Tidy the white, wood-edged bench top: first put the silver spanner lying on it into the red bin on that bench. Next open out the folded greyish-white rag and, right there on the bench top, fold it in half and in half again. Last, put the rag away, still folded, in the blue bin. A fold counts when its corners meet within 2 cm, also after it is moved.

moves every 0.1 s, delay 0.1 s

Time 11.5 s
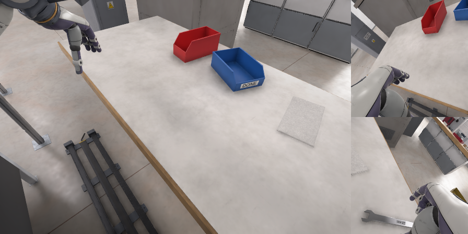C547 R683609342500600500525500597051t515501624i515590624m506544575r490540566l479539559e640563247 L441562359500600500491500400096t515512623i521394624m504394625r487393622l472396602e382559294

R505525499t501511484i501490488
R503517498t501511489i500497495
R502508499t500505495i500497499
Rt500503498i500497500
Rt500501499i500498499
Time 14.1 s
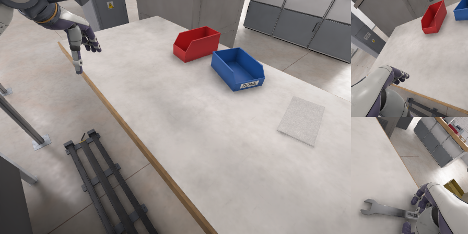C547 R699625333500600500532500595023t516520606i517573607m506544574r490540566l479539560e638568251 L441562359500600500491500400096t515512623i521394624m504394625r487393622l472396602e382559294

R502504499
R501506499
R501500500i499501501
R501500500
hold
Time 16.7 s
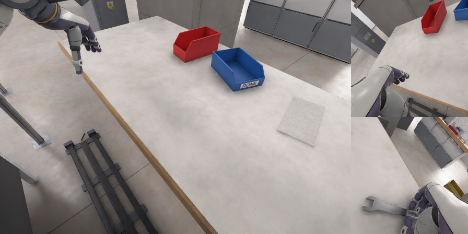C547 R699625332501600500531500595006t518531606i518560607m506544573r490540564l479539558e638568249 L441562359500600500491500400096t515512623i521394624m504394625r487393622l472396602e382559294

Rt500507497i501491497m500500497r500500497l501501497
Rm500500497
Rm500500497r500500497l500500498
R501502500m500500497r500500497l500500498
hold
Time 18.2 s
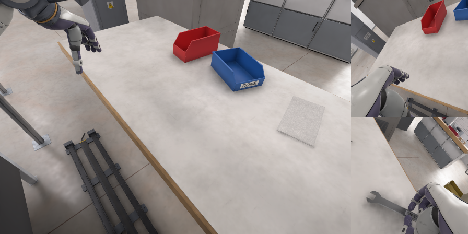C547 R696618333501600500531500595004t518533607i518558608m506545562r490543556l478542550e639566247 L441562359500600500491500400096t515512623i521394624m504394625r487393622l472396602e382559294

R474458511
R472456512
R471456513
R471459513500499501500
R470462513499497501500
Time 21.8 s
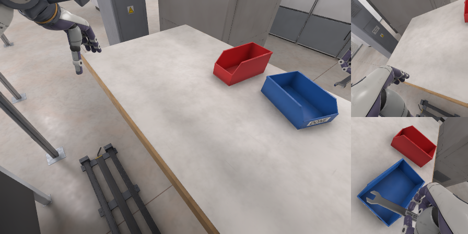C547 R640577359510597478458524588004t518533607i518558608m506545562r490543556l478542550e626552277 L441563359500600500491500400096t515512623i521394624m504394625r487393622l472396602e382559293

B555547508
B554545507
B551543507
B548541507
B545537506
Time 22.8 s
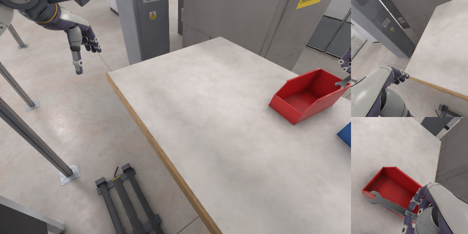C547 R640578359510597478458525587004t518533607i518558608m506545562r490543556l478542550e626552276 L441563359500600500491500400096t515512623i521394624m504394625r487393622l472396602e382559293

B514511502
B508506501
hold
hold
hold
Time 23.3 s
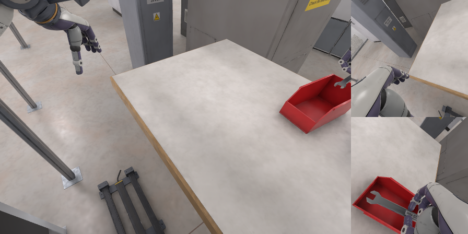C547 R640578359510597478458525588004t518533607i518558608m506545562r490543556l478542550e626552277 L441563359500600500491500400096t515512623i521394624m504394625r487393622l472396602e382559293

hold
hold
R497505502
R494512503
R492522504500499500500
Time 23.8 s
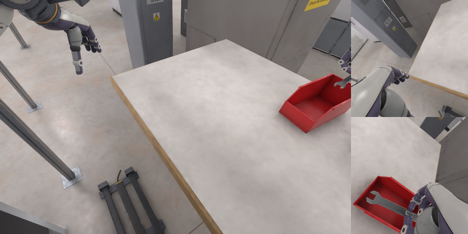C547 R639578359510597478458524588004t518533607i518558608m506545562r490543556l478542550e626553277 L441563359500600500491500400096t515512623i521394624m504394625r487393622l472396602e382559293

R491531505
R493537504500499500500
R496539502
R499539500
R500539499
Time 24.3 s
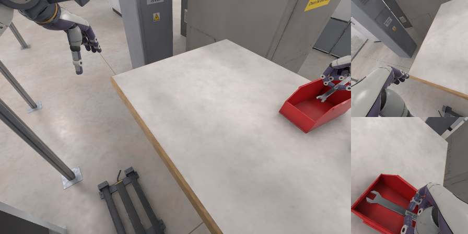C547 R636594361511597478457525587004t518533607i518558608m506545562r490543556l478542550e627561275 L441563359500600500491500400096t515512623i521394624m504394625r487393622l472396602e382559293

R500537499
R500534500
R500529500e501508497
R500524500
R500520500
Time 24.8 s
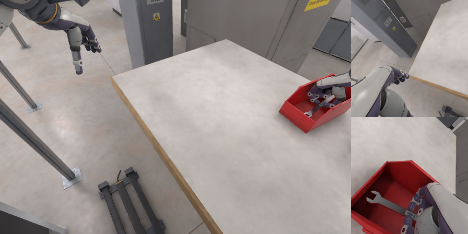C547 R636613361511597478457525587004t518533607i518558608m506545562r490543556l478542550e627568273 L441563359500600500491500400096t515512623i521394624m504394625r487393622l472396602e382559293

R499517500
R500513500t500507497i502490494
R500509500
R500506500
R500503500
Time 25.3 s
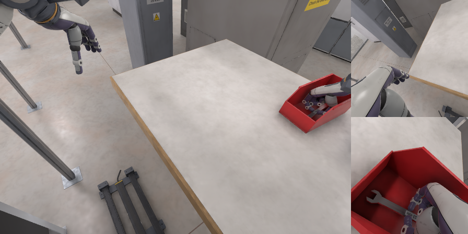C547 R636622361511597478457524587004t518532608i519558608m506545562r490543556l478542550e627571273 L441562359500600500491500400096t515512623i521394624m504394625r487393622l472396602e382559294

R500501500
hold
hold
Rt500504498i501496498
Rt500501500i500500501
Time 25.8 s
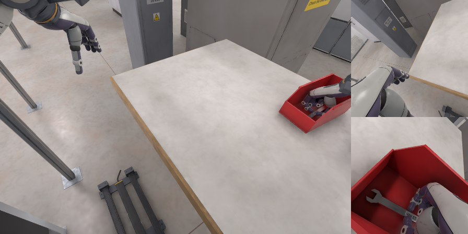C547 R636623361511597478457524587004t518532608i519557607m506545562r490543556l478542550e627572273 L441562359500600500491500400096t515512623i521394624m504394625r487393622l472396602e382559294

Rt500498500i500502500
Rt500495501i499505500
Rt500493499i499509499m500499503r500499502l500499501
R500501500t500497499m500499506r500497503l501498505
Rt500500498i499505500r500498506l500498504
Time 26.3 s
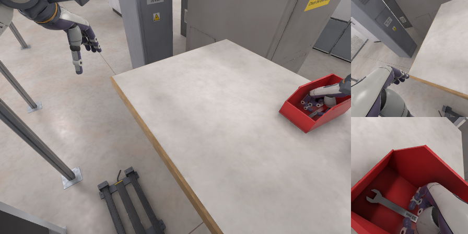C547 R636623361511597478457524587011t518527608i518562608m506545563r490543556l478542551e627572273 L441562359500600500491500400096t515512623i521394624m504394625r487393622l472396602e382559294

Rm500500506r500499504l501498506
Ri499502501m500500506
Rr500500502l501500504
Rm500500503r500500502l500500502
Rt499500500r500500502
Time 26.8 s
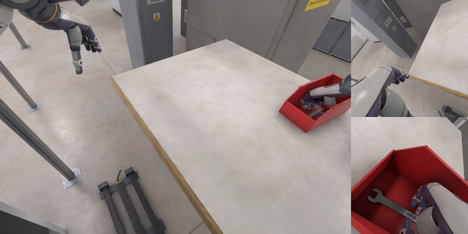C547 R636623361511597478457524587012t518527607i517566607m506544573r490540562l479539558e627572273 L441562359500600500491500400096t515512623i521394624m504394625r487393622l472396602e382559294

Rr500500502
R500500500r500500502
R500498500i499502501r500500502 L501501500
R500491500 L503502499
R500481500i500500501 L506504497
R500468500i500499500 L508506496
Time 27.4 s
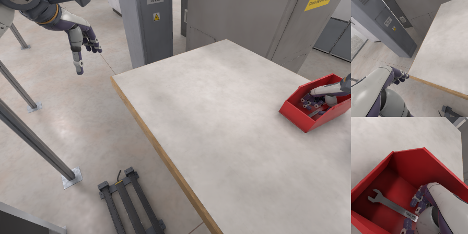C547 R636620361511597478457525587013t517528606i517568608m506544574r490540566l478539559e627571273 L442563359500600500491500400096t515512623i521394624m504394625r487393622l472396602e382559294

R500457500 L510508495
R500449500i500499499 L511509494
R500445500 L512510494
R495447499500499500500 L512510494500502500500
R487454496501498501500e502480500 L512510494500504500500
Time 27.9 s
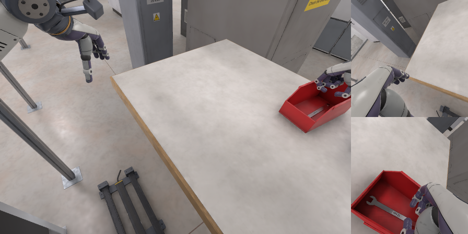C547 R636596361511597478457524587013t517528606i517567608m506544574r490540566l478539559e627563275 L447568356500600500491500400096t515512623i521394624m504394625r487393622l472396602e383561295

R473466492502497502500e506490493 L512510494500509500500
R457478487503495502500e510499485 L513509494500515500500
R443490483504492503500 L512509494500519500500
R437495481504491504500 L512509495500521500500
R433497480504491504500 L511510495500522499500
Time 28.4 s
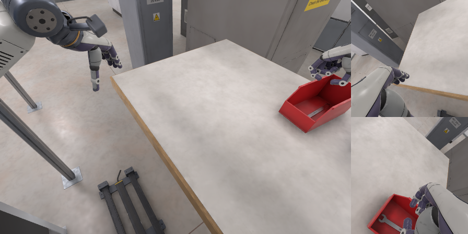C547 R615583356510598485448518584013t517528606i517567608m506544574r490540566l478539559e631559270 L454573353500600500468500405096t515512623i521394624m504394625r487393622l472396602e383564294

R431498480505491505500 L511510495500523499500
R431498480505491505500 L511510494500523500500
R431499479505491505500 L512509494500523500500
R433499481505491505500e496504506 L512510494500522500500
R436498482504492504500e495501509 L511509495500521500500
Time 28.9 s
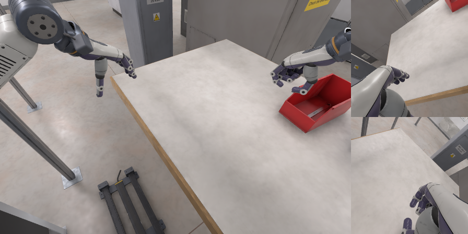C547 R580582345504600495434507575013t517528606i517567608m506544574r490540566l478539559e632564266 L460578350500600500432500427096t515512623i521394624m504394625r487393622l472396602e382568293

R447498485503493504500e494502510 L510508496500518500500
R462499489503495503500e494504509 L507506497500513500500
R478500494501497502500 L504503498500507500500
R491500497
hold
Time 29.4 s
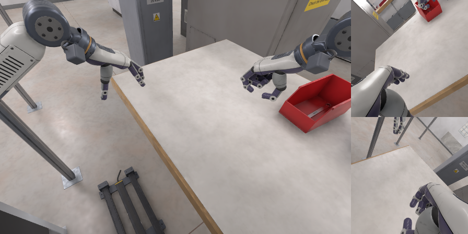C547 R558581340500600500428501569013t517528606i517567608m506544574r490540566l478539559e630565271 L464581348500600500417500445096t515512623i521394624m504394625r487393622l472396602e384570294

L500500500
hold
B498499498
B494495492
B489490483
B482486474
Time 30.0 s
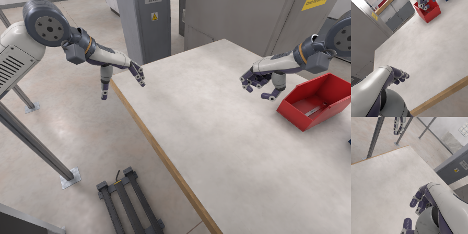C547 R559581340500600499427501569013t517528606i517567608m506544574r490540566l478539559e629565272 L464581348500600500417500445096t515512623i521394624m504394625r487393622l472396602e384570293

B476481465
R501499498501500500500 B470474457
L501499499500500500500 B466469449
L502499499 B462463442
B460458437
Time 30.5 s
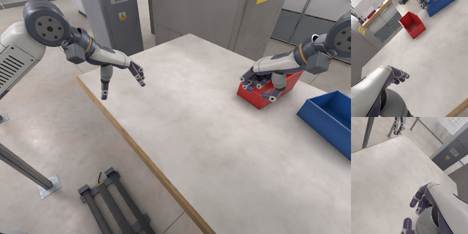C547 R559581340500600500427500569013t517528606i517567608m506544574r490540566l478539559e627565275 L464581348500600500417500445096t515512623i521394624m504394625r487393622l472396602e381570293

B457452432
B458447429
B459442426
B461439424
B465438425
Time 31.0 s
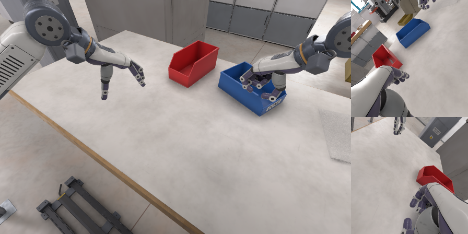C547 R558581340500600500428500569013t517528606i517567608m506544574r490540566l478539559e625565276 L464581348500600500417500445096t515512623i521394624m504394625r487393622l472396602e379570293

B468436425
B473435427
B478437430
B482441434
B486447440
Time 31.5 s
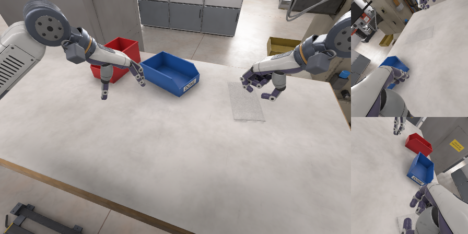C547 R558581340500600500428500569013t517528606i517567608m506544574r490540566l478539559e624565275 L464581348500600500417500445096t515512623i521394624m504394625r487393622l472396602e378570292

B490452446
B494459454
B497465461
B498473470
B499482479
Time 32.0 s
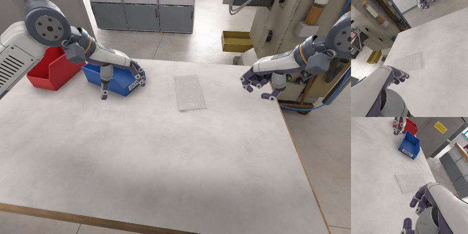C547 R558581340500600500427500569013t517528606i517567608m506544574r490540566l478539559e627565272 L464581348500600500417500445096t515512623i521394624m504394625r487393622l472396602e381570293

B500490488
hold
hold
hold
hold
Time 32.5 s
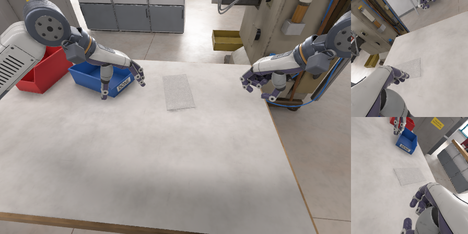C547 R558581340500600500427500569013t517528606i517567608m506544574r490540566l478539559e630565271 L464581348500600500417500445096t515512623i521394624m504394625r487393622l472396602e384570294

hold
hold
hold
hold
hold
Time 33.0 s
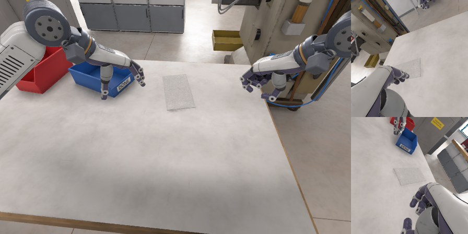C547 R558581340500600500427500569013t517528606i517567608m506544574r490540566l478539559e630565271 L464581348500600500417500445096t515512623i521394624m504394625r487393622l472396602e384570294

Li499500500m500513500r500505501
Li497500500m500539491r500528499l501515506
Li495500500m501556468r501560478l505546502
Li495500500m502545454r502558452l507563477
Lm502522461r504532448l506546454
Lm501505480r502507468l503517460
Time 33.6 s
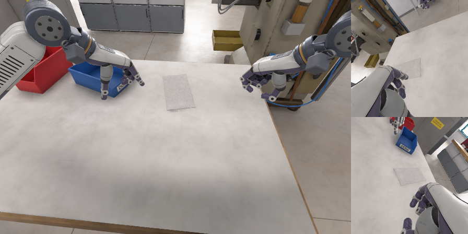C547 R558581340500600500427500569013t517528606i517567608m506544574r490540566l478539559e630565271 L464581348500600500417500445074t515512623i516395624m505451595r489453599l475444603e384570294

Lr500500489l501501482
Lm500500498l500498495
Lr500500499l500499497
Ll500499497
hold
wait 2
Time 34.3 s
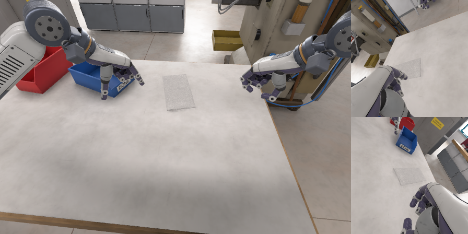C547 R558581340500600500427500569013t517528606i517567608m506544574r490540566l478539559e629565271 L464581348500600500417500445072t515512623i515395624m506456574r490460566l478461560e384570294

Rt501498503i500502504
Rt501490512i498512514
Rt501477517i497527517
Rt500467513i499530511
Rt498472504i500523501
Rt497484499i501511498
Rt498493499
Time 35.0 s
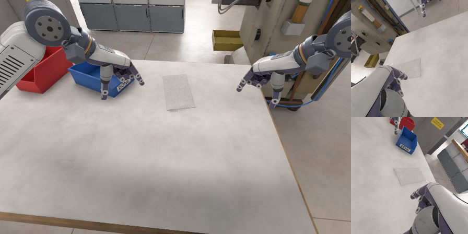C547 R558581340500600500427500569063t517495625i515601625m506544574r490540566l478539559e629565271 L464581348500600500417500445072t515512623i515395624m506456574r490460566l478461560e384570294

Ri500504499
hold
hold
hold
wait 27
R494504504500497500500t500505501i500495501
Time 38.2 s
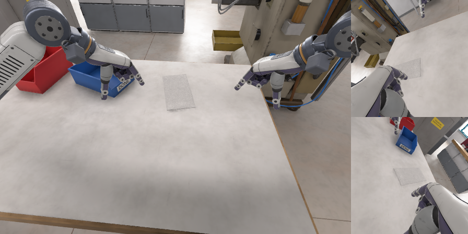C547 R558581340500600500427500569072t515488623i515606624m506544574r490540566l478539559e630565271 L464581348500600500417500445072t515512623i515395624m506456574r490460566l478461560e384570294

R486508510500493500500t500515502i500484502
R474515517501487500500t500515501i500484501
R465521524501483500500i500487500
R459525528501480499500i500496500
R456526529501478499500i500495500
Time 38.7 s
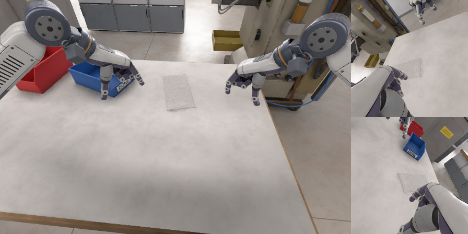C547 R549587346500600501417500556048t515503626i515588625m506544574r490540566l478539559e622569280 L464581348500600500417500445072t515512623i515395624m506456574r490460566l478461560e384570294

R456525529502478500500t500502498i500496500
R456526529502478500500t500499500i500497500
R456526529502478500500t500508500i501490499m500500499r500500499l500500499
R455526529502478500500t500505500i500499500m499500500r500500501l501500500
R458524528502480500500t500504500
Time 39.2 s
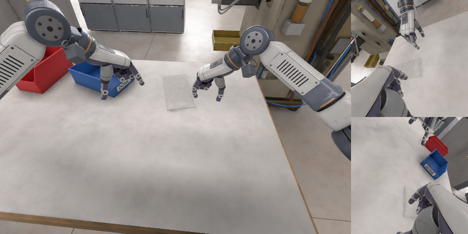C547 R526600362500600503402500519041t516506625i515581625m506544574r490540566l478539559e599575299 L464581348500600500417500445072t515512623i515395624m506456574r490460566l478461560e384570294

R461523527502481500500t499502500m500500501r500500501l500500501
R471517520501485500500
R480512513501490500500t500501500
R492505506
R498502502501499500500
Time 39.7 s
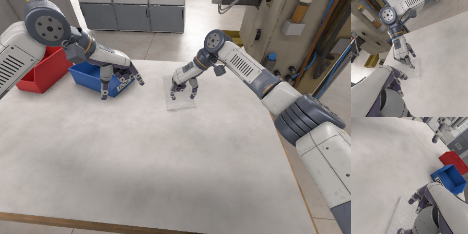C547 R508611374499600504401500489036t515511625i515582625m506544575r490540566l478539560e573574308 L464581348500600500417500445072t515512623i515395624m506456574r490460566l478461560e384570294

hold
hold
hold
hold
hold
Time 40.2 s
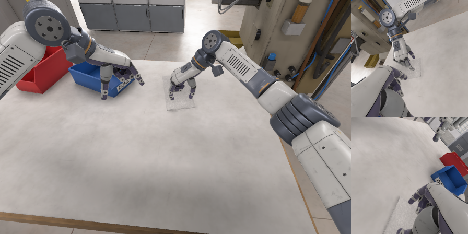C547 R508611374499600505401500488037t515511625i515582625m506544575r490540566l478539560e571573309 L464581348500600500417500445072t515512623i515395624m506456574r490460566l478461560e384570294

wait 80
Lt500499501i500502501
R500504501 Lt500488502i500517502
R500510501 Lt500488501
R499516501e499504499 Lt500487501i500512500
R499518501 Li500509499
R500516501 Li500511500
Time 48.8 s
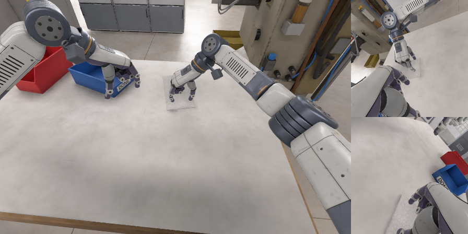C547 R508615375499600505401500488037t515511625i515582625m506544575r490540566l478539560e571575309 L464581348500600500417500445052t515500626i515412626m506456574r490460566l478461560e384570294

R500512500 Lt500497498i500511500
R500508498 L501500501500501500500t500493499i500505500
R500504494 L501501502500502500500t500490500i500503500
R502503486500500499500 L503502505500504500500t500489500
R504503477 L505502509500506500500i501510499m500500499r500500499l501500499
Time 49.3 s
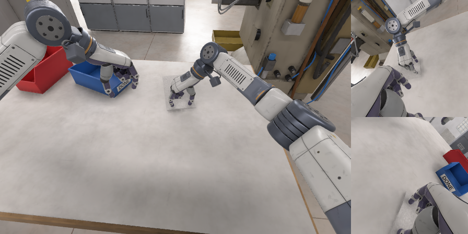C547 R507620374499600505401500488037t514511624i515582625m506544575r490540566l478539560e571577308 L464581348500600500416500446035t515490624i515423625m506456574r490460566l478461560e384571294

R505503469499500500500 L508503512500508500500t500498500i500501500m500501500
R506503463 L509504514500509500500t500494499i500506499m500500499
R506503461498500500500e532510486 L509504514500509500500t500499500i500495500m500500501
R506503462t502500500 L508503514500509500500i500496500r500500501
R505503461498500499500 L508503514500510500500
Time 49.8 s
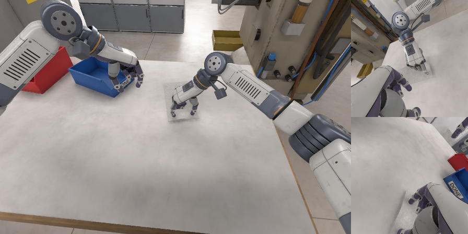C547 R509620358499600505401500488037t514511624i515582625m506544575r490540566l478539560e586583302 L468583354500600500409500458023t515481624i515429625m506457574r490460565l479461559e390572299

R505503462498500500500 L508504514500510500500
R506503462498500500500 L508504514500509500500
R506503461498500500500 L508504515500509500500
R506503460498500499500 L509504515501510500500
R506503462498500499500t502501500 L508504514501510500500
